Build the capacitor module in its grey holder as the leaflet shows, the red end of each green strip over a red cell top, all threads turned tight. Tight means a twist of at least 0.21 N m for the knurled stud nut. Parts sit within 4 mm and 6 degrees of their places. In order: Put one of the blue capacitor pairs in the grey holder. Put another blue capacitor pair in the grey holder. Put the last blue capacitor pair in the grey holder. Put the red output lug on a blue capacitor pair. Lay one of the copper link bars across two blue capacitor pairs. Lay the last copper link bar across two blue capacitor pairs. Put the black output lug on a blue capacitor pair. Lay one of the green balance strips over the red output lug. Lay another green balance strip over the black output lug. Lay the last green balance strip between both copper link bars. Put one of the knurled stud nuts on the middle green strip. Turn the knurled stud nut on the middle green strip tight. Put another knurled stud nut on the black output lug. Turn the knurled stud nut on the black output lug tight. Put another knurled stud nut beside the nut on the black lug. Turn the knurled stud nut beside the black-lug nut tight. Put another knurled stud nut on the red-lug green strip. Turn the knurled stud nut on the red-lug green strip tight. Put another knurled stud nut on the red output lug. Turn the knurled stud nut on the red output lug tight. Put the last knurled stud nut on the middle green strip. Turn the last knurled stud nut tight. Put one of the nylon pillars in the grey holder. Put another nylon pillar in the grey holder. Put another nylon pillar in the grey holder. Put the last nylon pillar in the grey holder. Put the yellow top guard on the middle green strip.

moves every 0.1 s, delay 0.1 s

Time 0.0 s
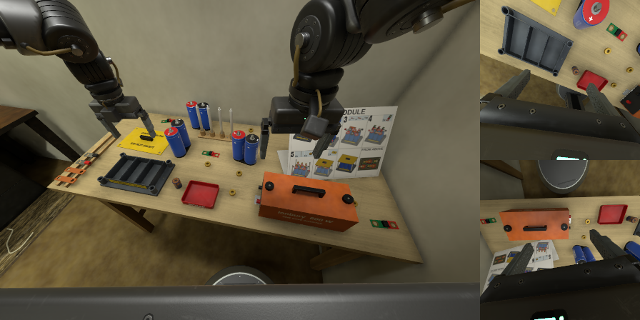C549 R528569312500600500400500497110e583472286 L411590352500600500600500503110e383506298

hold
R500497500 L500497500
R500491500e500491500 L500491500e500491500
R500482500e500482500 L500482500e500482500
R500474499e500476499 L500474499e500475500
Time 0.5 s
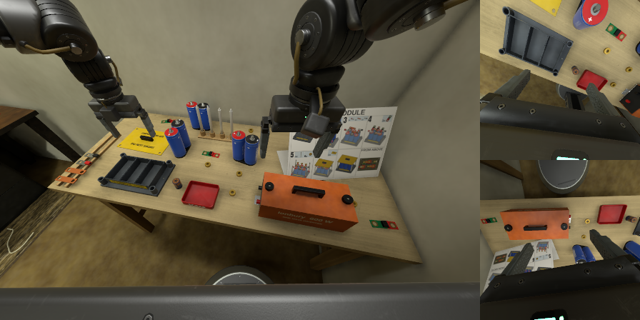C549 R528568313500600500400500497110e583472286 L411590352500600500600500503110e383506298

R500472499e501476497 L500472499e501475499
R500474499e501477498 L501474500e501476499
R500478500e500478500 L500477500e500478500
R500480500e500478501 L500479500e500479500
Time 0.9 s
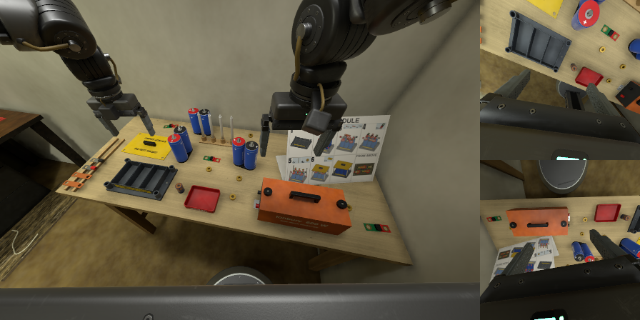C549 R528567312500600500400500497110e583471286 L411588352500600500600500503110e383505298

R500482501e499479503 L500482500e499480501
R500490500e499485504 L500490500e499486502
hold
hold
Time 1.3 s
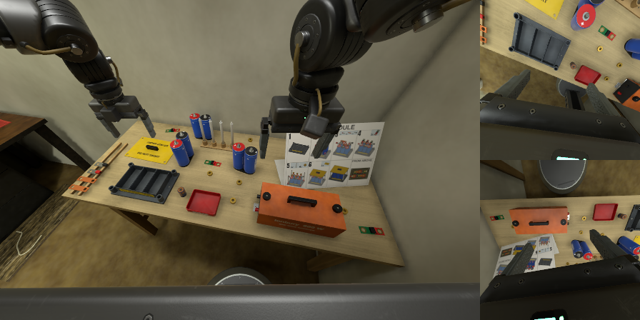C549 R528569312500600500400500497110e583472287 L411590352500600500600500503110e383507298

hold
hold
hold
R502507499500512500460 L498502487500507500500
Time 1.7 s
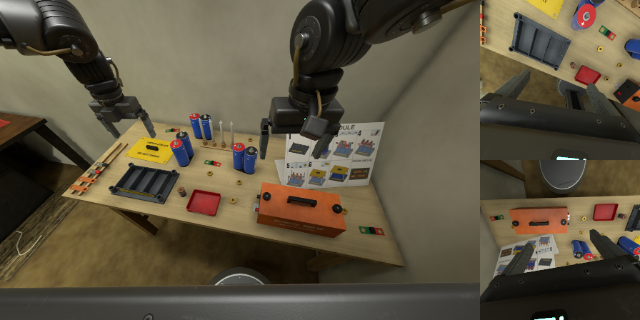C549 R528569312500600500400500497110e583472286 L411590352500600500600500503110e383506298

R503516500500526500460 L496505474500516500500
R503526500500540500460 L493508459500525500500
R503531500500549500460e497512520 L491509449500531500500
R504534500500555500471e495514521 L490511444500533500500
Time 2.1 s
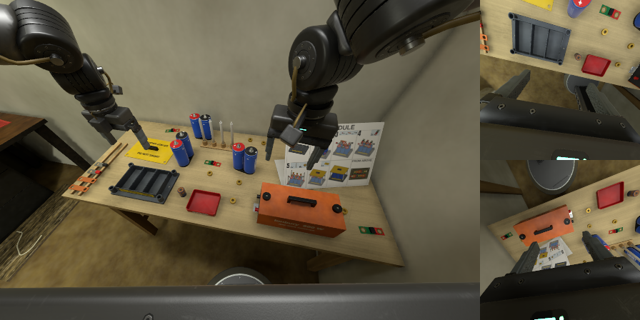C549 R529578313500600500411500545071e582476293 L409593337500600501596500473110e373507289

R505534499500556500500e495515521 L491510446499532500500
R505534499500555500500e495517522 L493509455499527500500
R506533500500553500500e494517521 L495506468499520500500
R505527501500544500500 L497503483499510500500
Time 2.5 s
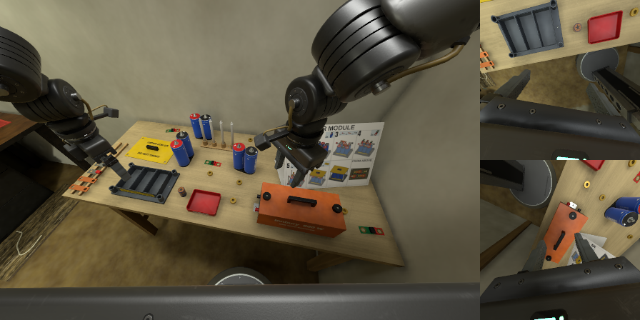C549 R531592313500600500466500594056e580483302 L407597319500600501579500439110e364510279

R504520501500534500500 L499501494499504500500
R502510501501518500500
R501504500501507500500
hold
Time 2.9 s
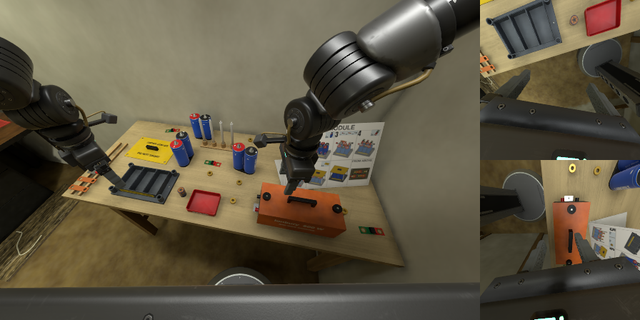C549 R532597313500600500497500600056e579486305 L406597317500600500577500436110e363510278

hold
hold
B500500503
B500500511
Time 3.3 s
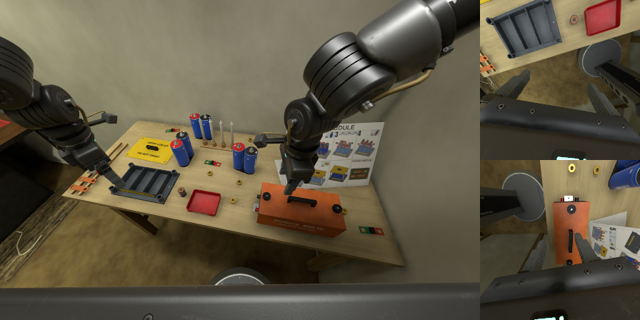C549 R532597313500600500497500600056e579486305 L406597318500600500577500436110e363510278

B500500523
L499500498 B500500535
L498500498 B500500546
R497500500 B500500556
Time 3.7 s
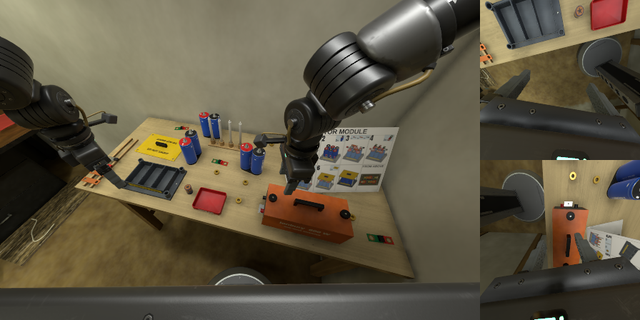C549 R532597313500600500497500600056e579486305 L406597317500600500577500436110e363510278

R498500500 B500500565
L499500499 B500500573
B500500578
R499499499 B500500579
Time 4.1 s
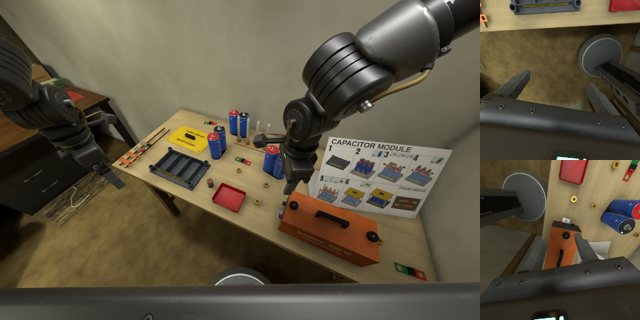C549 R531597313500600500497500600056e579486305 L406597317500600500577500436110e363511277

R499499499500499500500 B500500582
B500500580
R501500500 B500500579
B500500574
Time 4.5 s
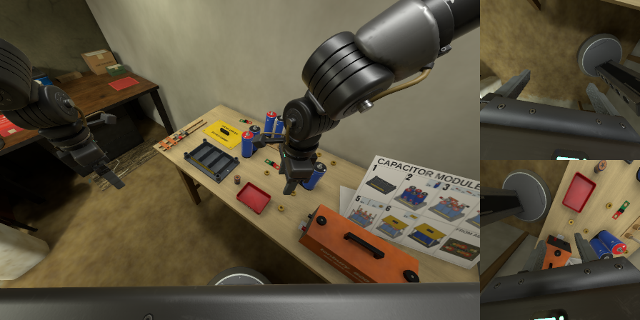C549 R531597313500600500496500600056e579486305 L406597317500600500577500436110e363511277

B500500568
B500500560
B500500551
B500500540
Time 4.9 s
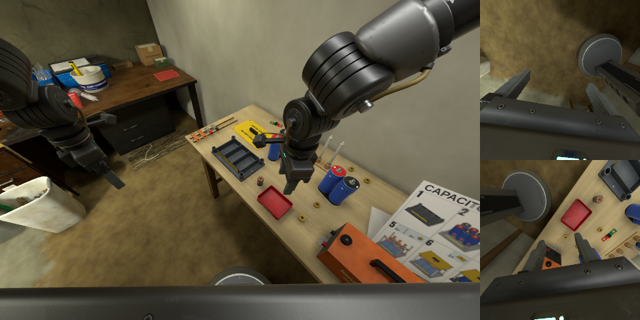C549 R531597313500600500496500600056e579486305 L406597317500600500577500436110e363511277

L502499501 B500500528
R502500500500501500500 B500500516
R503500500
L502500501
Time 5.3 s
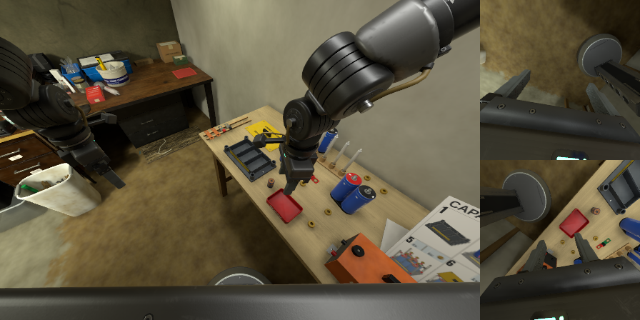C549 R532597313500600500497500600056e579486305 L406597317500600500577500436110e363511278

hold
hold
hold
hold
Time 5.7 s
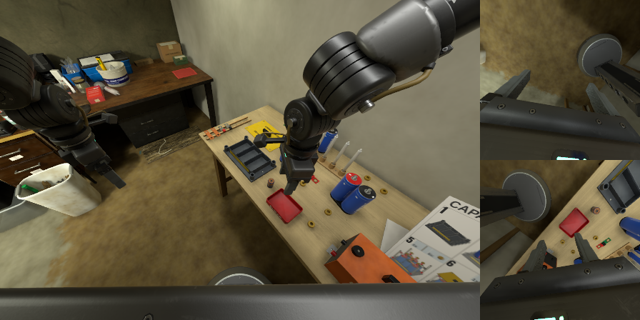C549 R532597313500600500497500600056e579486305 L406597317500600500577500436110e363510278

R513504503500505500500
R528509506500511500500e531517508
R544515510500518500500e553532512
R554519513500522500500e564542510
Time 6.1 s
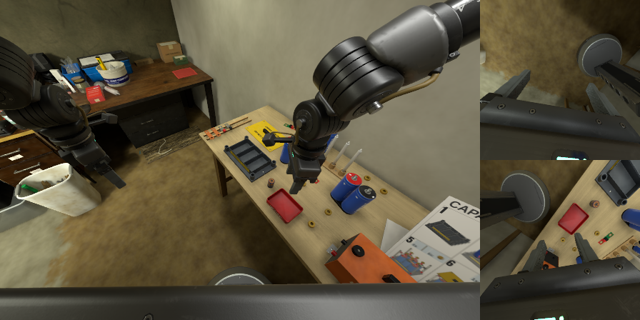C549 R541600315500600500510500599056e591492308 L407597318500600500577500436110e364511278

R560522515500524500500e566542501
R560521514500525500500e565543494
R559520513500525500500e563548488
R559520514500525499500e557543482
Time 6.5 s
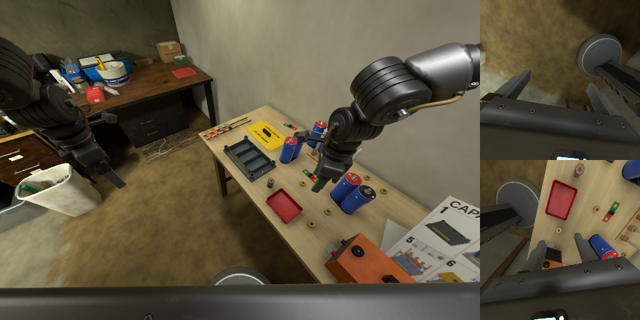C549 R564609321499600500543501590056e617510307 L406597317500600500577500436110e363511278

R560521514500525499500e548535477
R561521515501525499500e541527474
R560521515501525500500e535524473
R560521515501525499500
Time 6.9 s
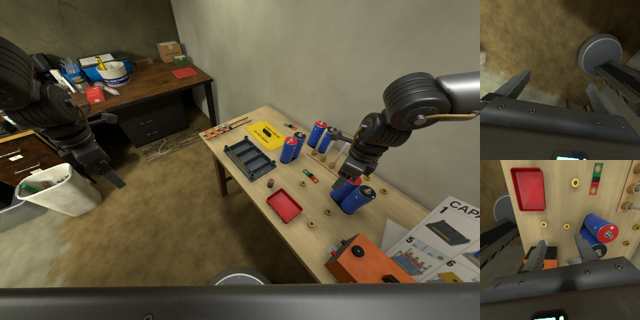C549 R588617328500600500571501570056e635523297 L406597317500600500577500436110e363511278

R558520514500524499500
R555518514501523499500e523526479
R546516512501520500500e517524484
R533511509501514500500
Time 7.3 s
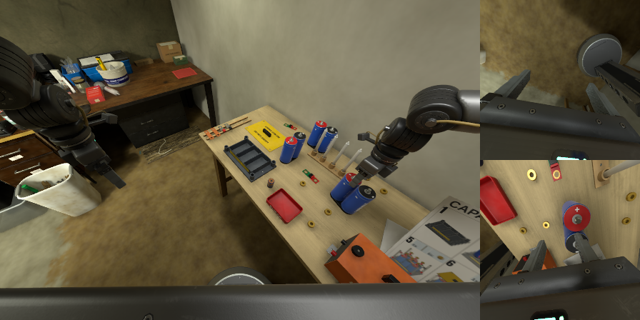C549 R610625333500600500590500544056e645533289 L406597318500600500577500436110e363511278

R518505505500507499500
R506501502500503499500
R500500501
hold
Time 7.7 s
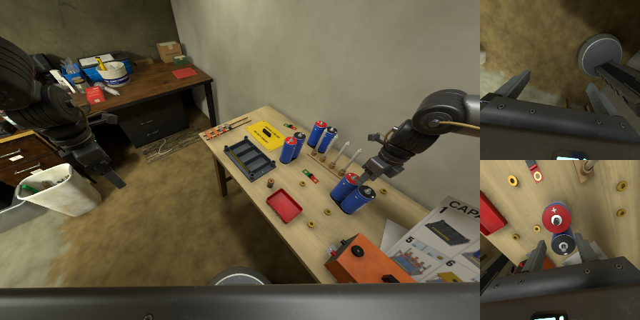C549 R615627334500600500593500538056e646534288 L406598317500600500577500436110e363511278

hold
hold
R500510501
R500520502
